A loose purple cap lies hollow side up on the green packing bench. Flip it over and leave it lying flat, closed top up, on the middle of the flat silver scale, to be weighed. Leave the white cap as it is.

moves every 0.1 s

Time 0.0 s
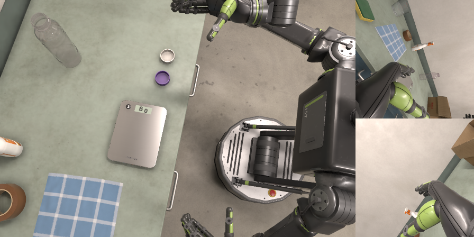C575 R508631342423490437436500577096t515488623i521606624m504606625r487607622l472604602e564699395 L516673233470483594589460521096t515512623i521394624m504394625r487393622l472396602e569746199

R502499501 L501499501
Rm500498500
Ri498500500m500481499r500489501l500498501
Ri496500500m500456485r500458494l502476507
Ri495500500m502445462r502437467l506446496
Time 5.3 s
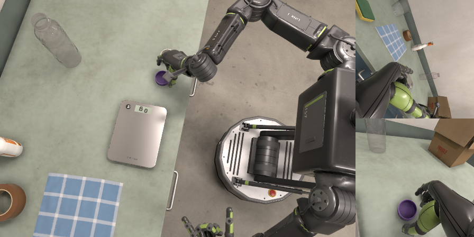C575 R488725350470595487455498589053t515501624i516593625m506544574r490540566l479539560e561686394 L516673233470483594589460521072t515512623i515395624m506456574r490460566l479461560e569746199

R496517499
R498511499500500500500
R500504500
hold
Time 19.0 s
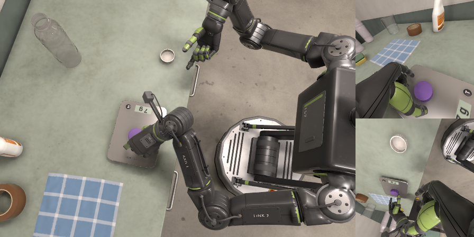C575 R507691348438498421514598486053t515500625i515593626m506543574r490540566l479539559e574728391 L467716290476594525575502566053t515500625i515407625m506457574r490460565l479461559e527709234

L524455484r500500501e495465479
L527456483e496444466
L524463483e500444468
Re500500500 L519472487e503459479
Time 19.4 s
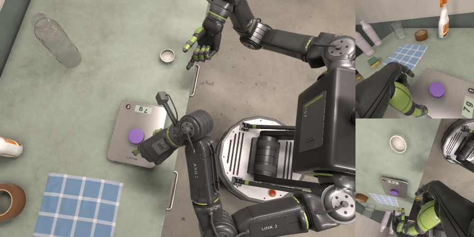C575 R507691348438498421514598486053t515500625i515593626m506543574r490540566l479539559e574728391 L476700284476594525575502566053t515500625i515407625m506457574r490460566l479461559e525690223

L511483493e503475489
hold
hold
L501499499
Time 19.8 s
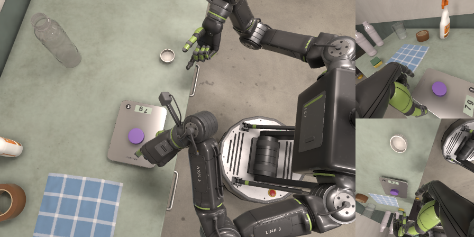C575 R507691348438498421514598486053t515500625i515593626m506543574r490540566l479539559e573729391 L479696283476594525575502566053t515500625i515407625m506457574r490460566l479461559e526684220

hold
hold
hold
hold
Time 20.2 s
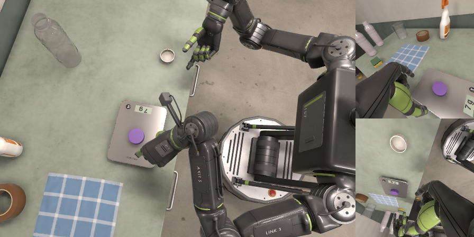C575 R507691348438498421514598486053t515500625i515593626m506543574r490540566l479539559e573729391 L479696282476594525575502566053t515500625i515407625m506457574r490460566l479461559e526684220

hold
hold
hold
hold
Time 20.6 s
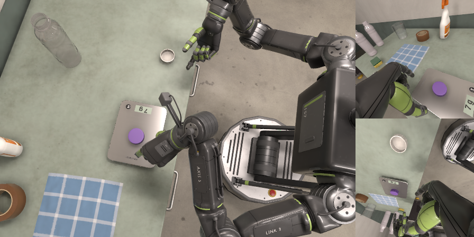C575 R507691348438498421514598486053t515500625i515593626m506543574r490540566l479539559e573729391 L479696282476594525575502566053t515500625i515407625m506457574r490460566l479461559e526684220

done
